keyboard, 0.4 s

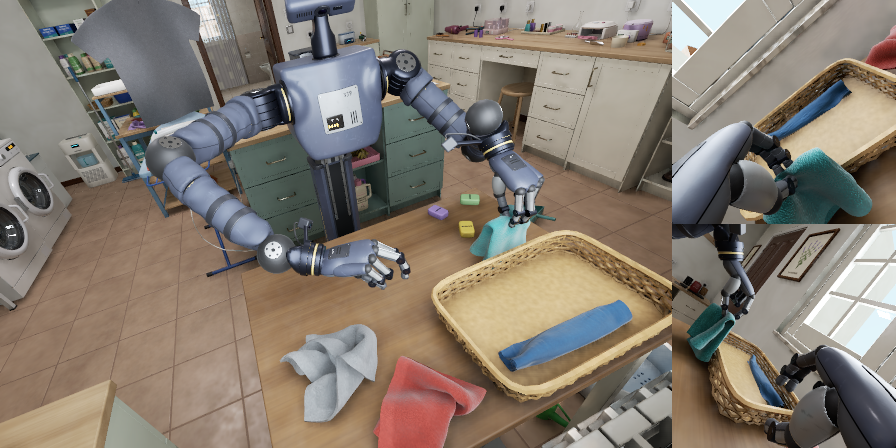R 36 456 423, 64 76 -9, 76 -64 -10, 40, tips 15 19 124, 24 74 125, 6 75 125, -10 40 66, -22 39 59. L 307 447 548, 5 99 -12, -35 13 93, 3, tips 18 -41 122, 23 -60 125, 6 -58 124, -10 -43 56, -22 -41 51. Base. Camera 584, -9 59 80, 99 15 0

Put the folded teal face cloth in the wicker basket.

R> x1 L> d12 f8 s31 i3 j1 x3
